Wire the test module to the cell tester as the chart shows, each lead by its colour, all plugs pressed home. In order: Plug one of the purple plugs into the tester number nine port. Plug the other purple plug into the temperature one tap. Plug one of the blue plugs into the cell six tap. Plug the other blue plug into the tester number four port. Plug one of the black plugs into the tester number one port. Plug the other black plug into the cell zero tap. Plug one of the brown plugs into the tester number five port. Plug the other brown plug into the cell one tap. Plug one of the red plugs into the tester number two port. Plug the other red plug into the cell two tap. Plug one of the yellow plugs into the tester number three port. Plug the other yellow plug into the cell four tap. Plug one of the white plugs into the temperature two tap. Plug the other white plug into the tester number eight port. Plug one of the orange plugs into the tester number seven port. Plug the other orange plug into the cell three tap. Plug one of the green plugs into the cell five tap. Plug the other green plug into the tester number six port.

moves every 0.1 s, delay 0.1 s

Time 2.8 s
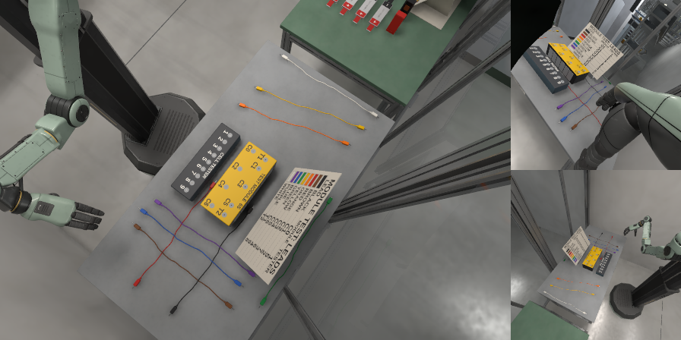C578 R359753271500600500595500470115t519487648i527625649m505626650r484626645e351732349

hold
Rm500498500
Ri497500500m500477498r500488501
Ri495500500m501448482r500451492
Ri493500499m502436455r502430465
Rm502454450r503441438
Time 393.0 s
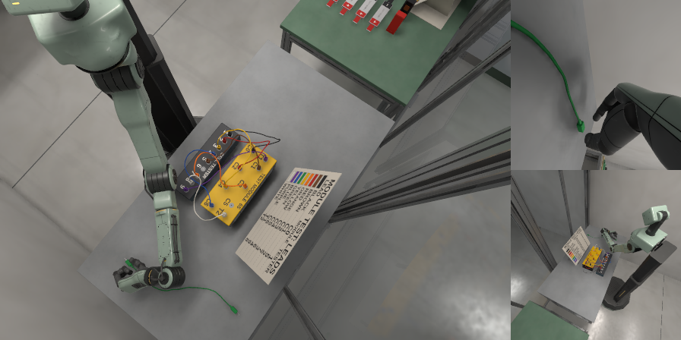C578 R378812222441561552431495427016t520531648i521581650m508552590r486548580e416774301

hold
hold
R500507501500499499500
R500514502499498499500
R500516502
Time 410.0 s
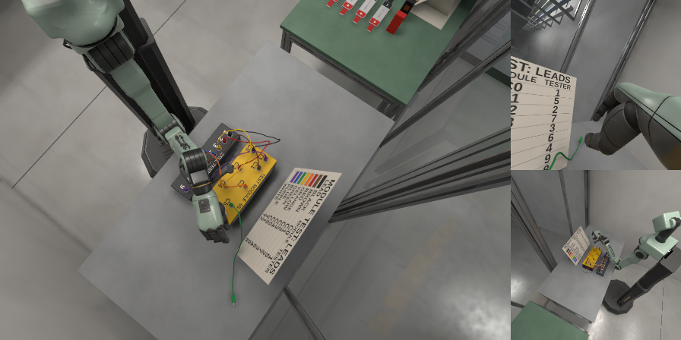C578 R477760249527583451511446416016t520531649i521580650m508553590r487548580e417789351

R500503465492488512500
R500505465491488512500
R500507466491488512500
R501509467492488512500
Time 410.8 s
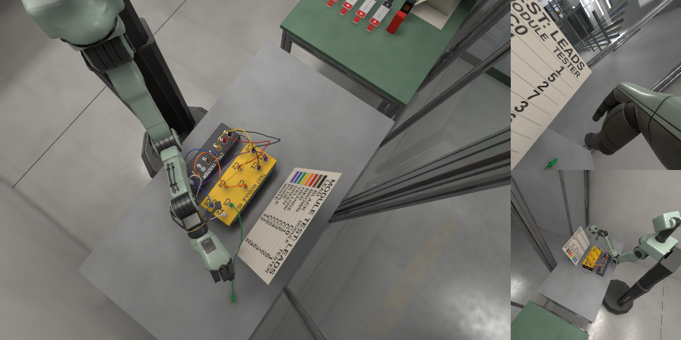C578 R478766220516578440557443441016t520531649i521580650m508553590r487548580e417783336

R501521474493489513500
R502523475493489513500
R502526478493488513500
R502527480493488513500
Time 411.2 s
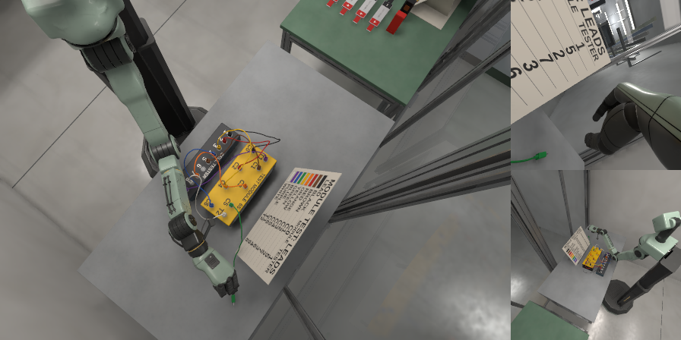C578 R478775208511574434577451458016t520531649i521580650m508553590r487548580e416779329

R502529483493489514500
R503530485494489514500
R503532488494489514500
R503531491494489514500
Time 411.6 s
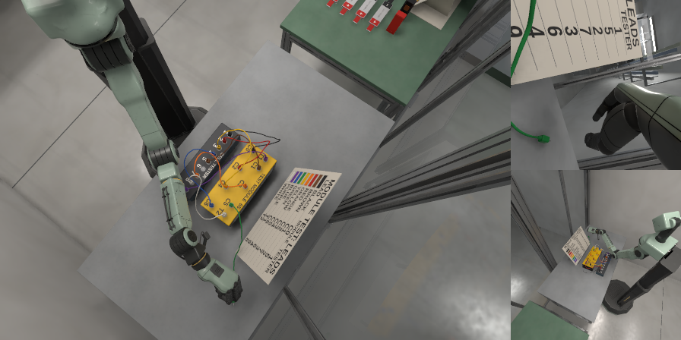C578 R479789199508568427593468480016t520531649i521580650m508553590r487548580e417775321

R502533493494489514500
R502532494495489513500
R502532496496490512500
R501530498496492511500
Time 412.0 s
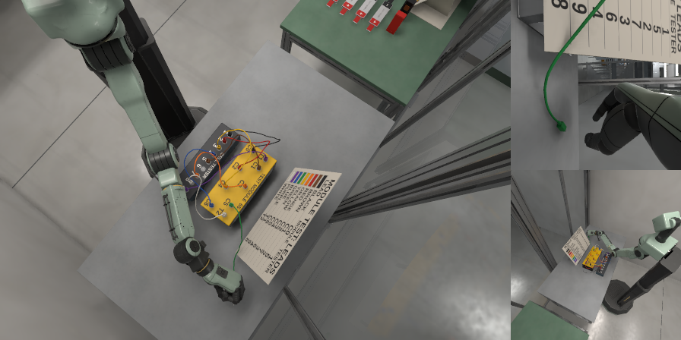C578 R480802196506564423599485496016t520531649i521580650m508553590r487548580e417772318

R501524499498495507500
R500517500
R500509501
hold
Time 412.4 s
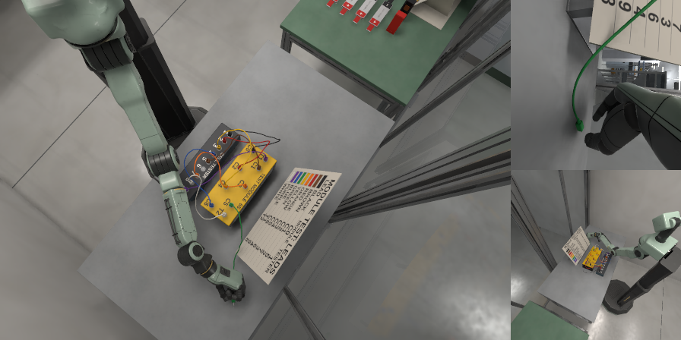C578 R480812195506561421600496505016t520531649i521580650m508553590r487548580e418771316

hold
hold
hold
R499507499500498500500
R499514499500497500500
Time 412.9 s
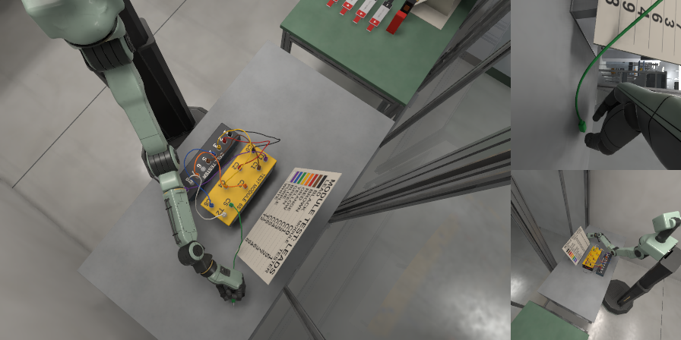C578 R480813195506561421600496505016t520531649i521580650m508553590r487548580e418770316

R499516499
R500513500
R500507501
R500503501
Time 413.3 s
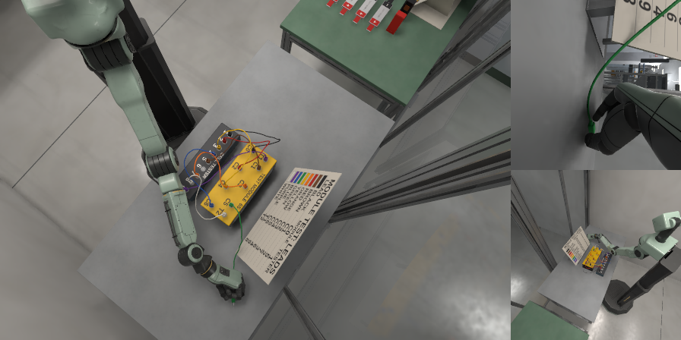C578 R480819194508561421600496507016t518532648i521580650m508553590r487548580e418769315

hold
Ri499501500
Rt502502500i500498500
Rt502505500i500495500
hold
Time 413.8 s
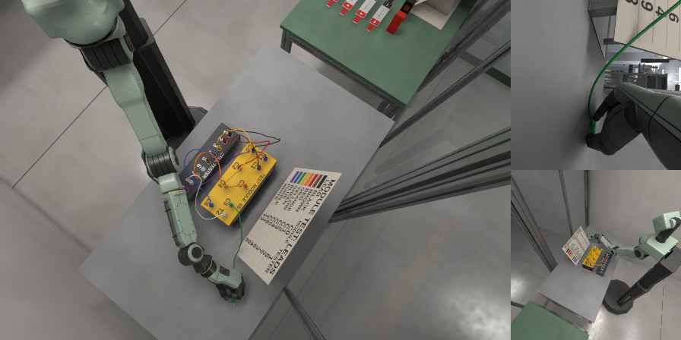C578 R480819195508561421600496507015t518532648i520580650m508553590r487548580e418769315

Rt502505500i501494500
Rt502504500i501494500
Rt502504500i501493500
Rt501504500i501492499
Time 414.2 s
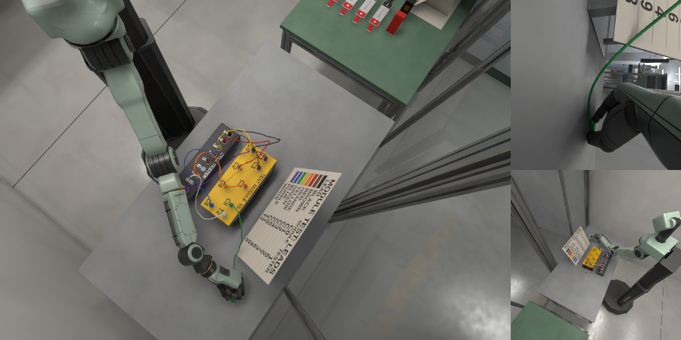C578 R480819195508561421600496507008t518537648i521575651m508553590r487548580e418769315

Rt501504500i501492499
Rt501504500i501492499
Rt501499500i501494499
Rt502512496i503485495m500500498r500500498
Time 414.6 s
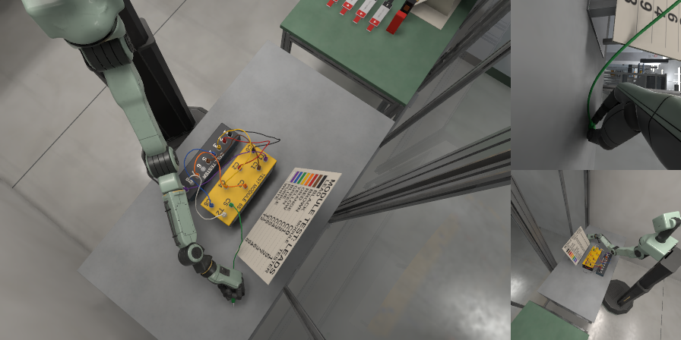C578 R480819195508561421600496507002t519540649i521570651m508553590r487548580e418769315

Rt503525490i505473488m500500496r500500496
Rt504536485i507465482
Rt504534485m500500496r500500496
Ri506465482m500500496r500500497
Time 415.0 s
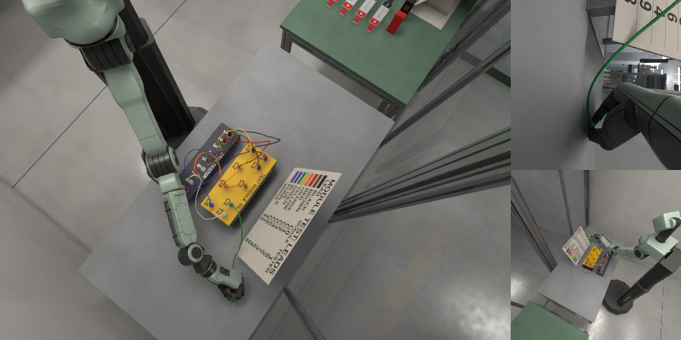C578 R480819195508561421600496507000t518543648i522568650m508553586r487548576e418769315

Rt507533486m500500496r500500497
Rm500500496r500501497
R500503501
R499495502m500500497r500501497
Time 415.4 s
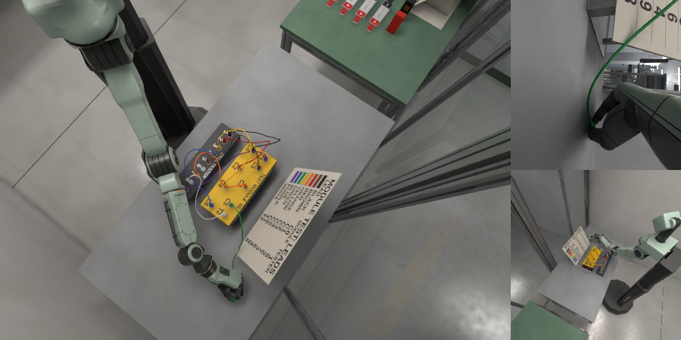C578 R480819195508561421600496507000t517543648i522568650m508553580r487549572e418769315

R497485505502499500500t508533485m500500497r500501497
R495472511506500497500t508531487i506468484m500500497r500501497
R493464517510501495500t507525491i504473488m500501497r500501498
R491461522514502494500t507528489i505470486r500501498
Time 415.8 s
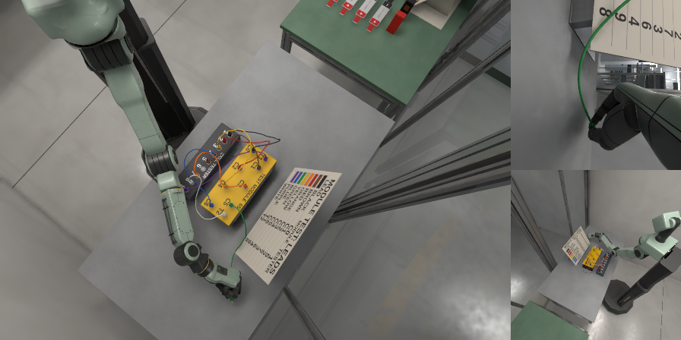C578 R478809200511567427599491507000t518542648i522568650m508553577r486551568e416772318

R491461524516502493500t508532486i506467483r500501499
R493464524516502493500t508534485i506465482
R495466524517501493500i506465482
R496468524518501493500
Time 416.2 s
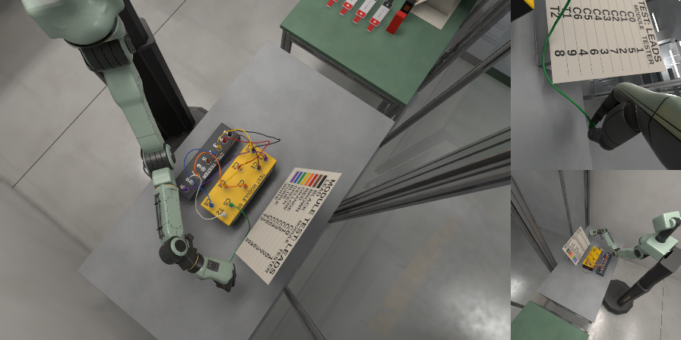C578 R476795210516580442598481501000t518542648i522568650m508554576r486551567e414774319

R496469524518501494500
R498471524517501495500
R499472524517501495500
R500474524518500495500
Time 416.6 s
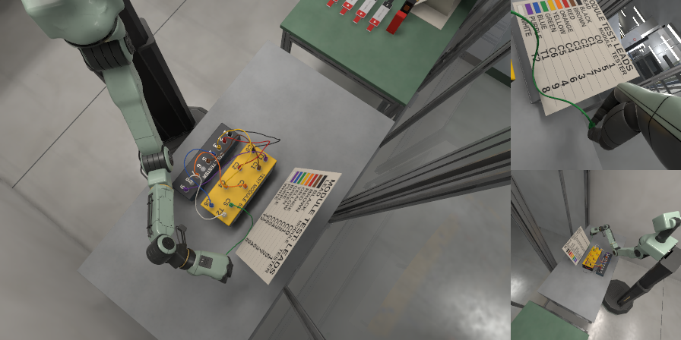C578 R474781223523591466596473493000t518542648i522568650m508554576r486551567e412771316

R501476524518500496500
R502478524518500496500
R503479525519500497500
R504483526519499498500
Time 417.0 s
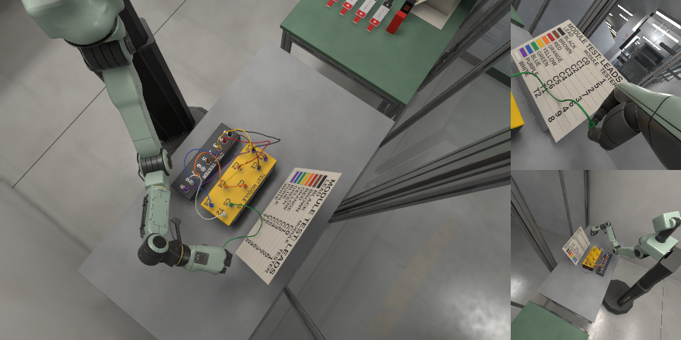C578 R475771235528595491594471485000t518542648i522568650m508554576r486551567e412768312

R505486526518499498500
R505491525516499499500
R505497523514498500500
R504501517511498500500
